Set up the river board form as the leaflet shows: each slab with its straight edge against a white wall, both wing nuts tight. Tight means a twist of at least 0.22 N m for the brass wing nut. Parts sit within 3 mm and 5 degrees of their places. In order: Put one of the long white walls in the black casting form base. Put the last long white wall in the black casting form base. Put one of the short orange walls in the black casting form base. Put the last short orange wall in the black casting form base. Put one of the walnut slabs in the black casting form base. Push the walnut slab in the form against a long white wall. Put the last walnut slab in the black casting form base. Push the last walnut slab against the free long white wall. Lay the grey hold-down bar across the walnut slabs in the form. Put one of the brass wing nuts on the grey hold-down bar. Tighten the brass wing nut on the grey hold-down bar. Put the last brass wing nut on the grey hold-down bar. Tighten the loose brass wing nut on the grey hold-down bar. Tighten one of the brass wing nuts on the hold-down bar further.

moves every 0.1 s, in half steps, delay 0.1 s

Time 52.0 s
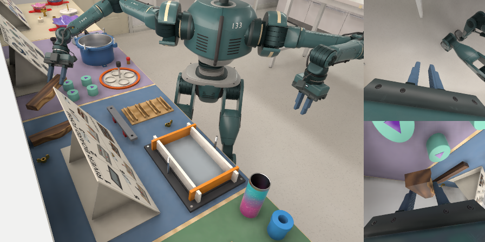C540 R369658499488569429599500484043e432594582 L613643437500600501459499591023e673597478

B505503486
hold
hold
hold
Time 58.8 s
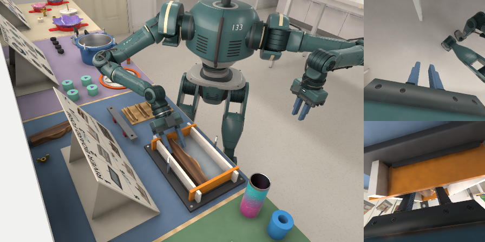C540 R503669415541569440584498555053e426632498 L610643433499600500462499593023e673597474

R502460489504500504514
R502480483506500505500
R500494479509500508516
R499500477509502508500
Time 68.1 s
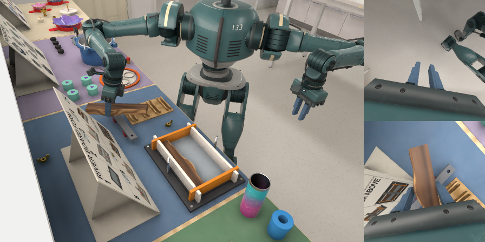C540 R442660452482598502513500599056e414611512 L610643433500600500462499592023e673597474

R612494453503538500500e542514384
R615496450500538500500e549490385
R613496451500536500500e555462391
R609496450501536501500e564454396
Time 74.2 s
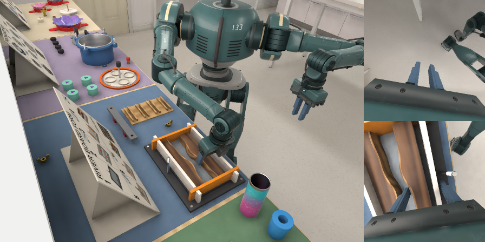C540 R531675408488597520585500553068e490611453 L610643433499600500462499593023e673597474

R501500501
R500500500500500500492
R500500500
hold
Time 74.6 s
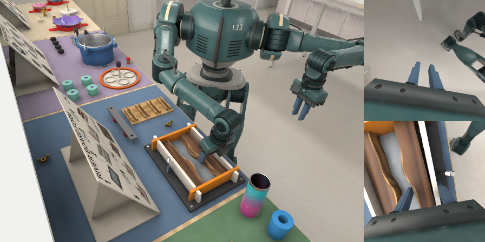C540 R531675408487597520585500553060e490611453 L610643433499600500462499592023e673597474

R500500500500500500493
hold
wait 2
R497500500500500500514
hold
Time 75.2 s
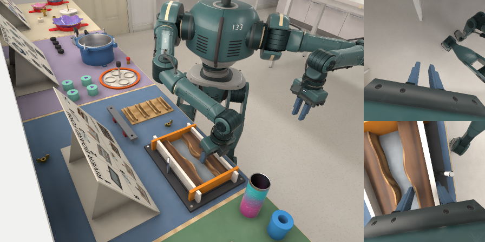C540 R532675408487597520585500553054e490611453 L610643433499600500462499592023e673597474

hold
hold
hold
hold
R501464499
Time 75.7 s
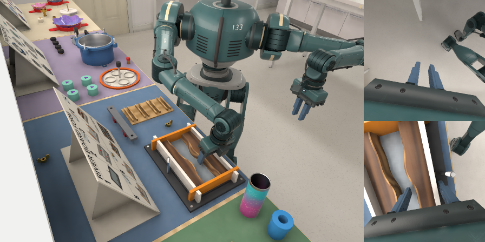C540 R531675408487597520585500553068e490611453 L610643433499600500462499592023e673597474

R497432500499500499496
R469424505497502497500
R436438515496502496494
R408460533494502495500
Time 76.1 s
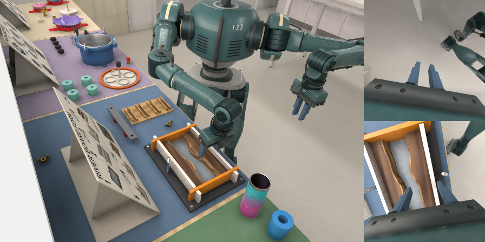C540 R527662409489598519585500553060e479604453 L610643433499600500462499592023e673597474

R397482555493500493494
R392498570493498493500
R394504574491498495494
R392510573491498495500
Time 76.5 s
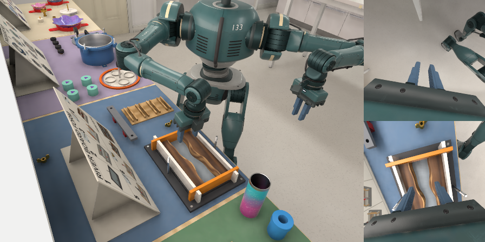C540 R506658421493599512585499553047e448603464 L610643433499600500462499593023e673597474

R390512568494498495500
R386514564494498495500
R380512562494498495500
R377514559494498495500
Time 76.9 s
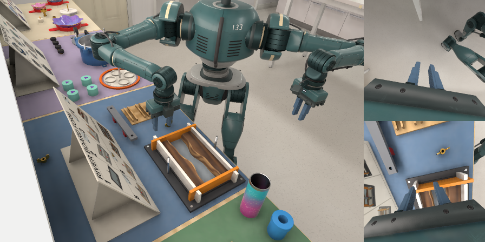C540 R482661435497600505584500554046e426605485 L610643433499600500462499592023e673597474

R380518553493498496500
R385520547493498496500
R395520543494498497500
R425524530497498497500
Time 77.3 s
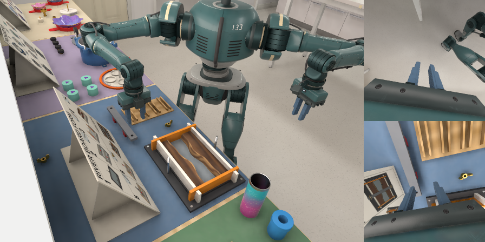C540 R457664446500600500583500556046e414605511 L610643433499600500462499592023e673597474

R460526515499498499500
R483518504
R493508502
hold
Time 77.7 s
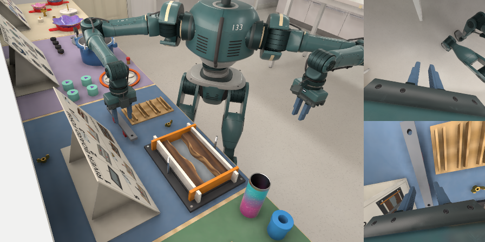C540 R449669449501600498582500557046e413605516 L610643433499600500462499592023e673597474

hold
hold
R499520499
R497536497501502501500
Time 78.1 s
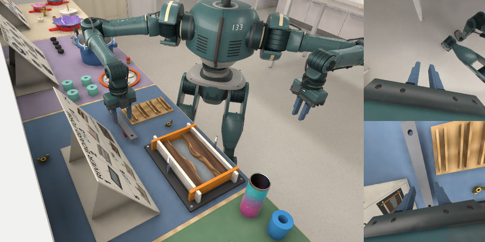C540 R448670449501600498583500557046e413606516 L610643433499600500462499593023e673597474

R500540497
R501530499
R501518501
R500506500
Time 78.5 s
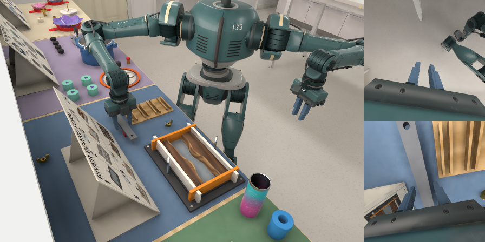C540 R448677449501600499583500556046e414608515 L610643433499600500462499593023e673597474

hold
R500500500500500500460
R500500500500500500460
R500500500500500500460
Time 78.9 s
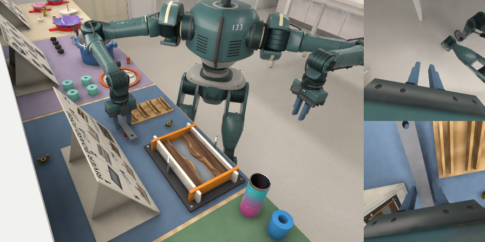C540 R448677449501600499583500556032e414608514 L610643433499600500462499593023e673597474

hold
hold
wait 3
R514470494500490500500
R535442485500478500500e504482474
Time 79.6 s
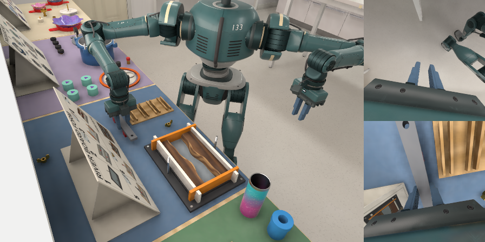C540 R448677449501600499583500556027e414608514 L610643433499600500462499593023e673597474

R561432474500464497500e511482451
R580440467500452497500e518486435
R590452462500446497500
R594462458500444497500
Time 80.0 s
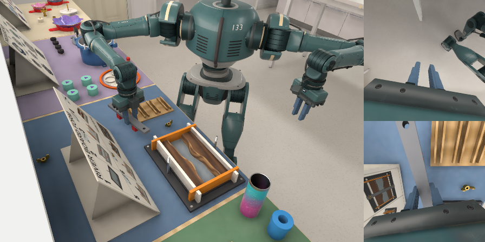C540 R462663443502600499563499578027e417604501 L610643433500600500462499592023e673597474

R594472455500446497500
R594478452499446499500
R592482451497446500500
R591482447497446500500
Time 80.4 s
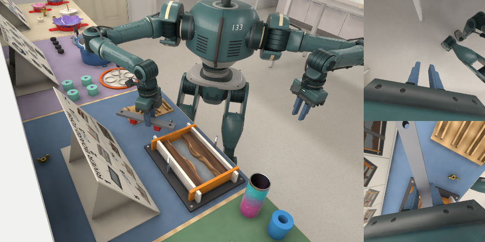C540 R482658433504600500526499596027e428604482 L610643433500600500462500592023e673597474

R590484444497446500500
R590488444499446501500e575486428
R589488446499446501500
R588486447499446501500
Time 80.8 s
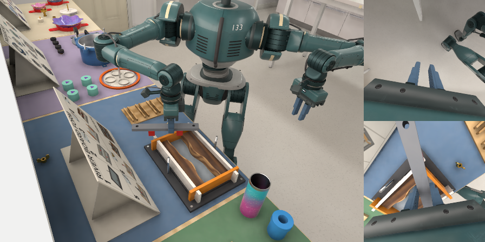C540 R502655421502600501486499599027e444602466 L610643433500600500462499593023e673598474

R586486448499448501500
R575492452497454500500
R553504464497468500500
R530514481497482500500
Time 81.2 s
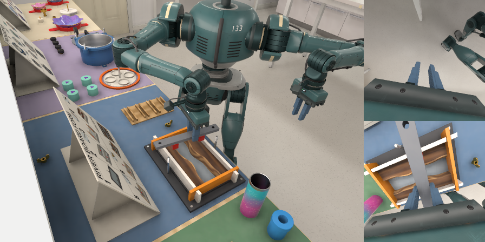C540 R519653411502600501452500588027e461601457 L610643433499600500462499592023e673598474

R512514492
R504508498500498500500
R501502499
R500500500
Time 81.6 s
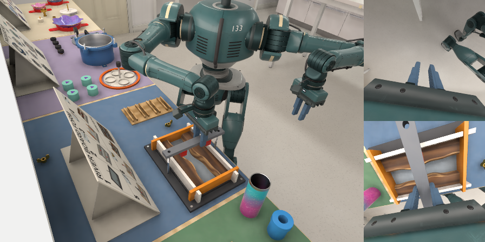C540 R522656409501600501447500585027e463602456 L610643433499600500462499593023e672598474

hold
hold
hold
R499502499
R497506500499500501500
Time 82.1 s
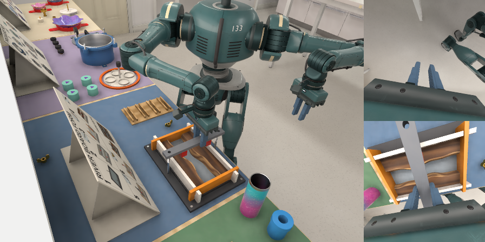C540 R522656409501600501447500585027e463602457 L610643433499600500462499592023e673598474

R496508499
R497510500
R499510499
R500510500
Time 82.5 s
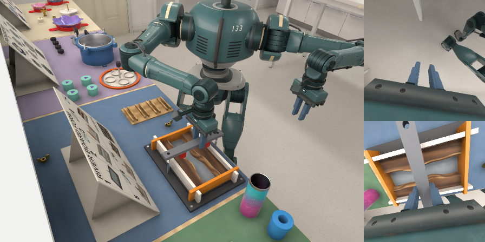C540 R521659409501600500447500585027e463604457 L610643433499600500462499592023e673598474

R500510500
R500510500
R500510500
R500508500
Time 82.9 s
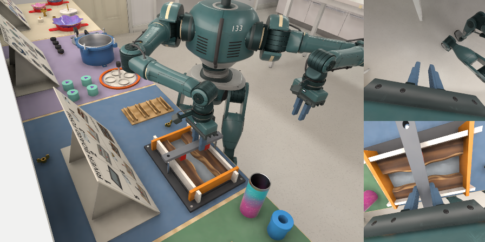C540 R521661409501600501447500585027e463605457 L610643433499600500462499592023e673598474

R500506500
hold
hold
hold
R500508500
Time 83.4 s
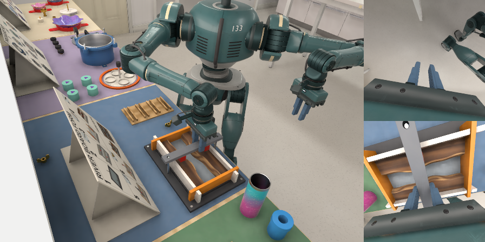C540 R521662409501600500447500585027e463605457 L610643433499600500462499592023e673598474

R500520500
R499526501
R500520503
R500512500
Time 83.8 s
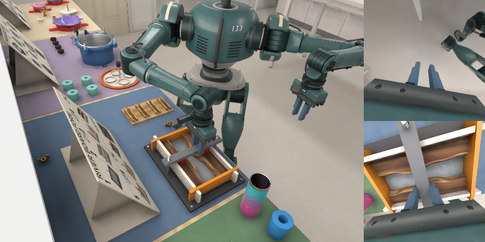C540 R521667409501600501447500585027e463608457 L610643433499600500462499592023e673598474

hold
R500502500
hold
R500500500
hold
hold
hold
R500498500
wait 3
R500498500500500500517
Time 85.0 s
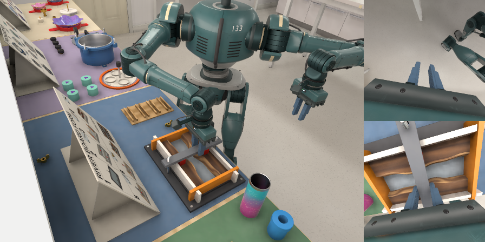C540 R521667409501600500447500585027e463608457 L610643433499600500462499592023e673598474

R500500500
hold
hold
hold
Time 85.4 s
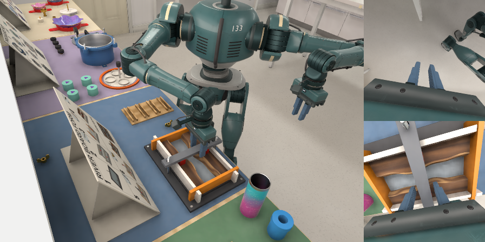C540 R521667409501600500447500585044e463608457 L610643433499600500462499593023e673598474

hold
R497472506
R490448518500496500493
R470458554499492501500
R451490591499486501489
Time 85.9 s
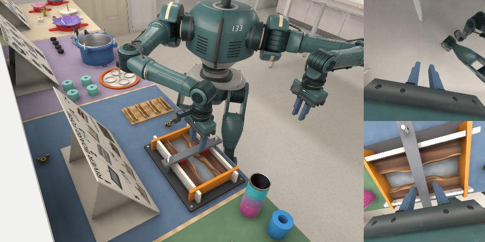C540 R519660414500600500445500583037e458604459 L610643433499600500462499592023e673598474

R439510610500484500500
R437520615501482499500
R440526615501482501500
R440530615501482501500
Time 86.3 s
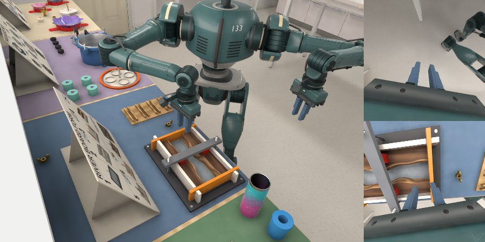C540 R506663438500600499434501575032e438606471 L610643433499600500462499593023e673598474

R442536609501484501500
R447542598503486500503
R463542566504490501500
R478536531
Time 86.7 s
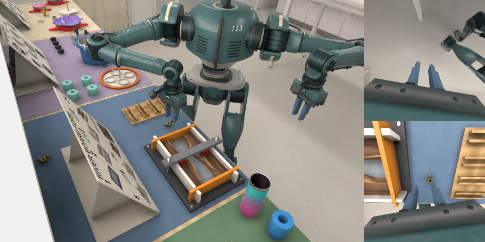C540 R496671458500600500427500569035e426609486 L610643433499600500462499593023e673598474

R491524510501498501495
R496512504
hold
hold
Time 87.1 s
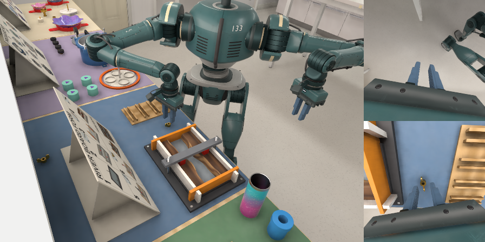C540 R494674459500600500427499568030e425611487 L610643433499600500462499592023e673598474

hold
R501514499500502500500
R501530496499504499500
R501534496
R501528499
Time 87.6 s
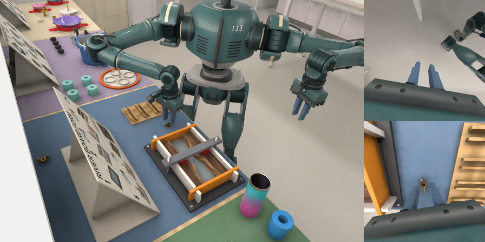C540 R494678458500600500428500569030e426613487 L610643433499600500462499593023e673598474

R500514500
hold
hold
R500500500500500500470
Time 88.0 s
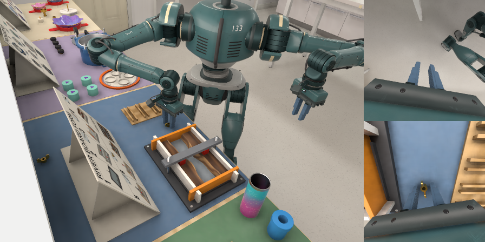C540 R494681458500600500428500569030e426614487 L610643433499600500462499593023e673598474

hold
hold
hold
hold
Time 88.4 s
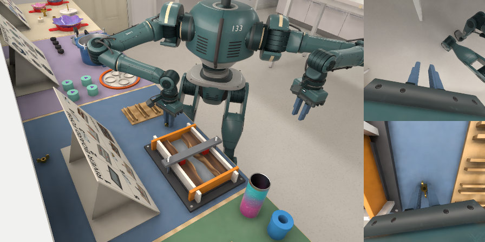C540 R494681458500600500428500569016e426614487 L610643433499600500462499593023e673598474

hold
R508472494
R520442483
R539428468501500499500e526464456
R554430455503502500500
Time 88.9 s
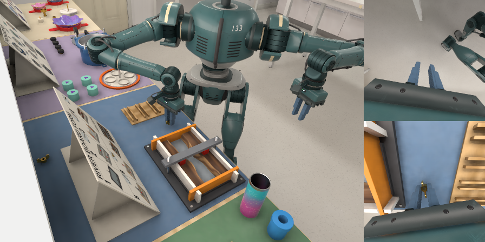C540 R497673456500600500428500569016e428610482 L610643433499600500462499592023e673598474

R566436441503504500500
R571448435
R574460432499504499500
R575466431497506500500
